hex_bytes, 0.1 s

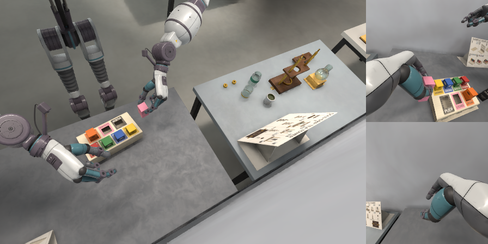R -123 692 210, 75 62 24, 43 -19 -88, 24, tips 22 27 153, 22 88 155, 8 55 93. L -37 884 535, -55 72 -42, -58 2 81, 18, tips 21 -32 153, 23 -84 155, 9 -55 79. Base. Camera 1049, 13 88 46, 99 -15 0

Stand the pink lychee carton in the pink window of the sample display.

800800800800800800CD58008008008008008008008008008BD8768AF8027DC80FFA7800800800800800800800800800800800800
